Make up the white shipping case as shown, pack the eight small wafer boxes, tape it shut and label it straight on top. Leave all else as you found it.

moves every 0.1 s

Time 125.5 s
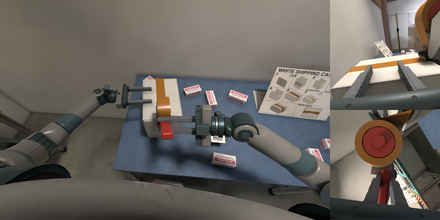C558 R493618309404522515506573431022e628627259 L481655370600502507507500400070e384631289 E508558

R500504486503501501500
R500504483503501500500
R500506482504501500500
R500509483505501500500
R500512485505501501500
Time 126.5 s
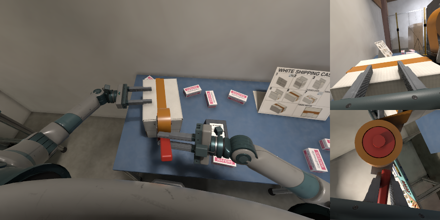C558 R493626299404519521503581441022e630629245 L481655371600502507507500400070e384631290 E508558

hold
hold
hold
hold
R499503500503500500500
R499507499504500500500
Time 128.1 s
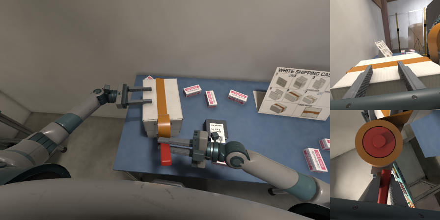C558 R492638299404518521503582443022e632628245 L481655371600502507507500400070e384631290 E508558

hold
hold
R500492508497500500500
R499486515491500500500
R498482520486500500500
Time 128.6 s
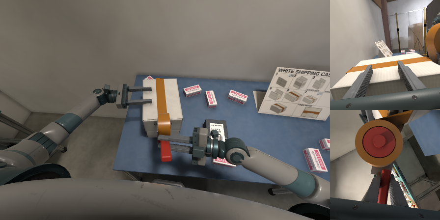C558 R493636301404520519504577437022e631628246 L481655371600502507507500400070e384631290 E508558

R498482522485500500500
R498483523485500500500
R499483524485500500500
R499484525484500500500e491499528
R499486524485501499500
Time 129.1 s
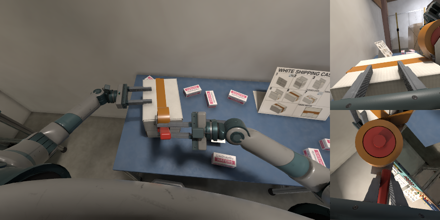C558 R492630311404525513504558419022e629627258 L481655371600502507507500400070e384631290 E508558

R499490518490501499500
hold
R500498505
hold
hold
R501500498
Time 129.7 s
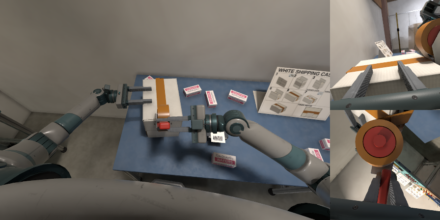C558 R492628314404527511504551414022e627627263 L481655371600502507507500400070e384631290 E508558

R501499493
R502498488
R501496484
R501494482
R501493482
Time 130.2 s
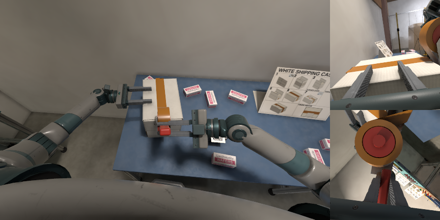C558 R492627309404527512504553415022e628627259 L481655371600502507507500400070e384631289 E508558

R501494486
R500495492501499501500
hold
hold
hold
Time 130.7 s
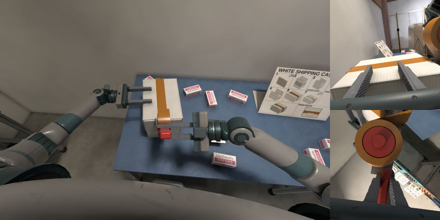C558 R492626306404526511505553415022e629627258 L481655371600502507507500400070e384631289 E508558

hold
R518495502497500498500
R537491506493500497500
R552488509491500495500
R556487509490500495500
R557487509490500495500
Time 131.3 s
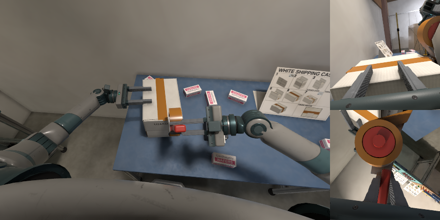C558 R506623308406532508507544410022e640615257 L481655371600502507507500400070e384631289 E508558

R556487510489499495500
R556487510489499496500
R553487509490499496500
R538490506493500497500
R520493503
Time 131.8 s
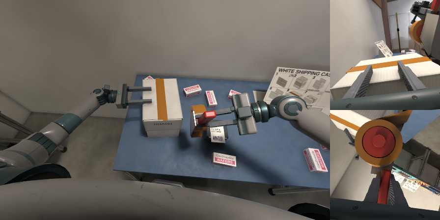C558 R528618312408539502510529405022e651599253 L481655371600502507507500400070e383631289 E508558

hold
hold
hold
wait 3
R499500499
hold
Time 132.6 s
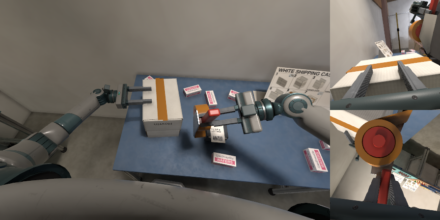C558 R530618312408539502510527404022e652598252 L481655371600502507507500400070e384631289 E508558

hold
hold
R491495499507499501500
R482493498513499503500
R475490498517499504500
R473490498518499504500
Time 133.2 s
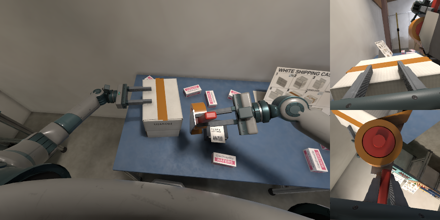C558 R525617312407537505510538408022e651601252 L481655371600502507507500400070e383631289 E508558

R473490497519499504500
R474490496519499504500
R474490496519498505500
R474491495519498505500
R469499490520499504500
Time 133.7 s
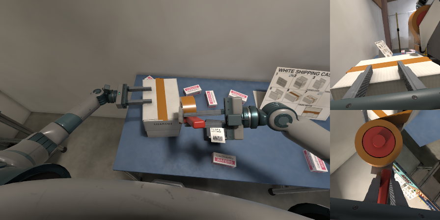C558 R515613311405529512509561421022e646608253 L481655371600502507507500400070e384631289 E508558

R465508485520500504500
R462513480521500504500
R462515478521499504500
R462515477521499503500
R463514479520499503500
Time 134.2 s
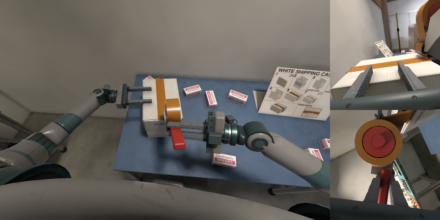C558 R500618304404519518505582443022e636622249 L481655371600502507507500400070e384631289 E508558

R473514484516500502500
R486515490510500501500
R496515495506500500500
R500516496504500500500
R501515497504500500500
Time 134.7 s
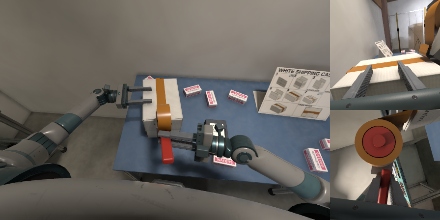C558 R493625299403514521504589455022e631628244 L481655371600502507507500400070e384631290 E508558

R500514497504500501500
R500510498
R500505499502500500500
hold
hold
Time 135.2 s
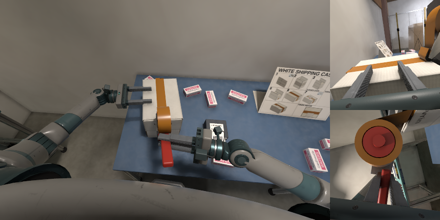C558 R493629299403513521503591459022e632627244 L481655371600502507507500400070e384631290 E508558

hold
R500504492502500500500
R500508484505501500500
R500512479508501501500
R500515479509502501500
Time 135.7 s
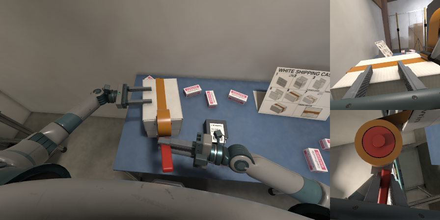C558 R493631295403511523503593464022e633627240 L481655371600502507507500400070e384631290 E508558

R500518481510501501500
R499520482511501501500
R499520486511500500500
R500521490510501500500
R500521494510500499500
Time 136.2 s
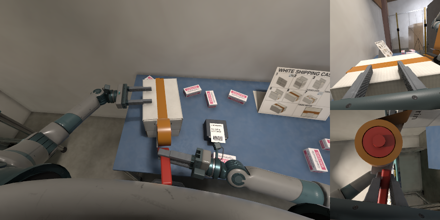C558 R493639288404507526501597478022e637622246 L481655371600502507507500400070e384631290 E508558

R501522495510500500500
R500522496509499500500
R500520498508499500500
R499517498506499500500
R499514499505500500500e495501512
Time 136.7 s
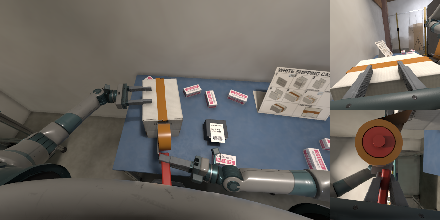C558 R493649287404504526501599488022e637618258 L481655371600502507507500400070e384631290 E508558

R499512499504500500500
R499507499
hold
hold
hold
R499502500
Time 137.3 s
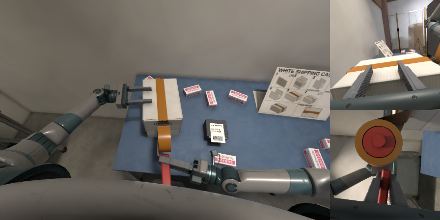C558 R493652286404503527501600490022e636618260 L481655371600502507507500400070e384631290 E508558

R499505500
R499508501
R499509501
R500509501502500500500
R500509501
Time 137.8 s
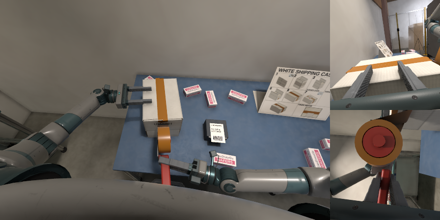C558 R493655286404503526501600490022e635619261 L481655371600502507507500400070e384631290 E508558

R501510501
R500509501
R500509501
R500508501
hold
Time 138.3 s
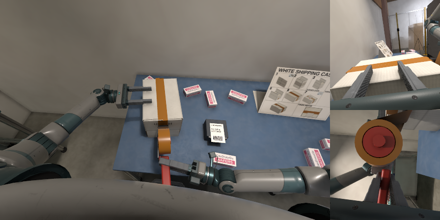C558 R493660286404503526501600491022e634620263 L481655371600502507507500400070e384631290 E508558

hold
hold
hold
R500493503498500500500
R500487506494500500500
R500482507491500500500
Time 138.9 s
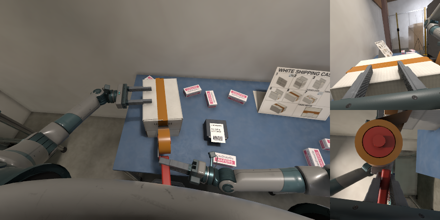C558 R493659287404505526501599487022e634619263 L481655371600502507507500400070e384631290 E508558

R500480508490500500500e507492501
R499480508490500500500
R499481509490500500500
R499481510490501500500
R499481510491501500500e503500489
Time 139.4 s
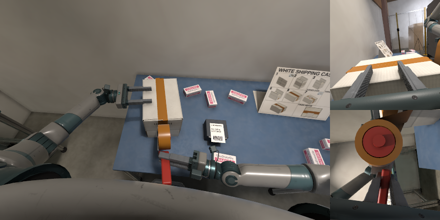C558 R493652290404510524502595469022e637617261 L481655371600502507507500400070e384631290 E508558

R499482510491500500500
R498481509492500500500e497515468
R498483510491500500500e492524457
R499483511491501500500
R501484513491502500500
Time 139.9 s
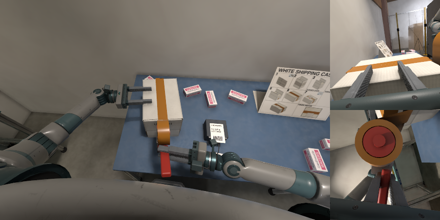C558 R492646294403514522503590456022e635623249 L481655371600502507507500400070e384631290 E508558

R500484514491502500500
R499485514491501500500
R498485514491501500500
R498483516489500500500
R498481521486500500500
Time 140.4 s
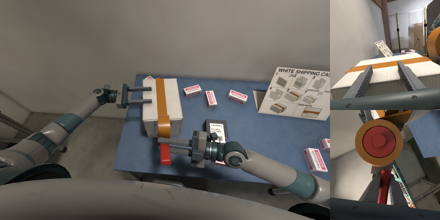C558 R492640300404519520503580440022e632627247 L481655371600502507507500400070e384631290 E508558

R498480525483500500500
R498481527482500499500
R499483527482500499500
R499484525484500499500
R500489520488501500500
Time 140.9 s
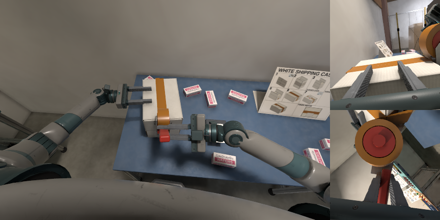C558 R492632310404525513505559420022e629626259 L481655371600502508508500400070e384631290 E508558

R500495514
hold
hold
hold
R501502498
R502500490
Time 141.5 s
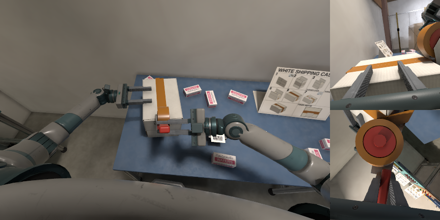C558 R492630312404526512504553415022e629625262 L481655371600502508508500400070e384631290 E508558

R505495484502501499500
R510487482500500499500
R523483488496499499490e520482493
R537483497492499497500
R548485505490499496500
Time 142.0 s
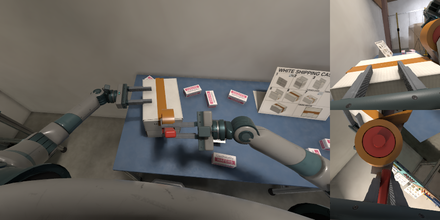C558 R496627307405528512505551414022e635621258 L481655371600502508508500400070e384631290 E508558

R553485509490499495500
R554486509490499496500
R554486509490500495500
R553487508489500495500
R550487508490500495500
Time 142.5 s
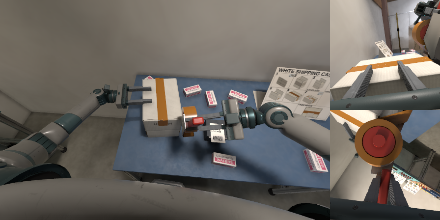C558 R518622310407536505509536407022e649603255 L481655371600502508508500400070e384631289 E508558

R535491506493500497500
R519494503
hold
hold
hold
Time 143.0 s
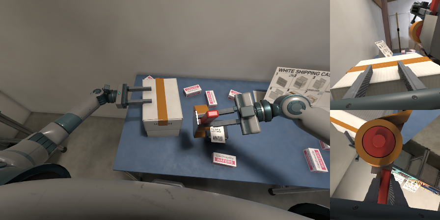C558 R529619312408540502510528405022e653597252 L481655371600502508508500400070e383631289 E508558

R500499500500499500500 L499498497
L495491499500501502500
L486491507500503502500
R499498499 L475492518500505501500
L468499526500506500500
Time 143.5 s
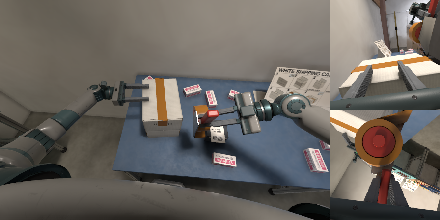C558 R529619312408540501511528404022e652597252 L476653373600504504504500400070e382628291 E508558

L465502530500507500500
L465503532500507500500
L467502532500507500500
L475502526500506500500
L485502520
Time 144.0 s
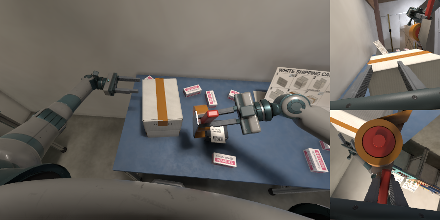C558 R529619312408540501511528404022e652597252 L463654386600503495495500400070e391622308 E508558

L492503514500503501500
L495504513501503501500
L496504512501503501500
L497505511500503501500
L498503508e550469546
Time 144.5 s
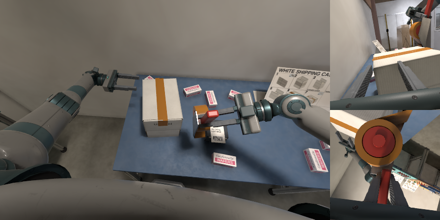C558 R529619312408540501511528404022e653597252 L460657392600503491491500400070e403615322 E508558

L499500504500502500500
L501498499500501500500e526482522
hold
hold
hold
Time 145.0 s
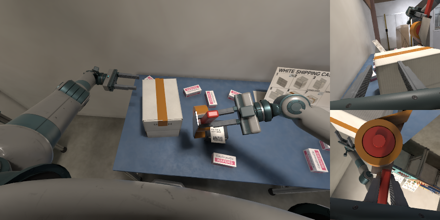C558 R529619312408540501511528404022e652597252 L460657393599503490490500401070e412609331 E508558

hold
hold
hold
R509499504495502497500 L501497496505500500500e483510487
R519500508490505494500 L500497494511500500500
R527500512486506491500 L499497491516500500500
